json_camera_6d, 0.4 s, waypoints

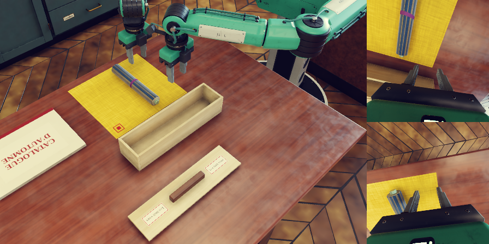R -167 -237 1370, -2 66 75, 73 -51 46, 46. L -21 -157 1230, -1 65 76, 65 -58 50, 49. Camera 922, 1 -65 -76
{"right": {"position": [-0.167, -0.237, 1.370], "rotation": [-0.683, -0.558, 0.471, 0.731, -0.508, 0.457], "gripper": 0.046}, "left": {"position": [-0.021, -0.157, 1.230], "rotation": [-0.763, -0.496, 0.415, 0.647, -0.580, 0.496], "gripper": 0.049}}

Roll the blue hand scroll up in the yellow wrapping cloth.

{"right": {"position": [-0.167, -0.235, 1.372], "rotation": [-0.683, -0.558, 0.472, 0.731, -0.507, 0.457], "gripper": 0.046}, "left": {"position": [-0.036, -0.134, 1.274], "rotation": [-0.691, -0.555, 0.463, 0.722, -0.520, 0.456], "gripper": 0.052}}
